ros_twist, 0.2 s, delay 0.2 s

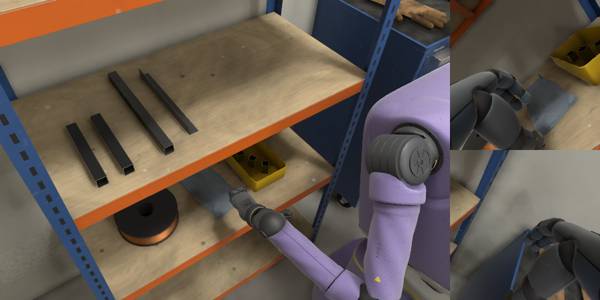R 583 -144 1124, 0 0 -100, 99 -14 0, 83, tips 17 -11 104, 26 92 107, 7 92 107. L 412 436 630, 37 0 -93, -93 0 -37, 43, tips 17 -11 106, 26 -70 106, 7 -70 106. Camera -102 840 1596, 56 -38 -74, -55 -83 0

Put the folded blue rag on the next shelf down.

finished: true
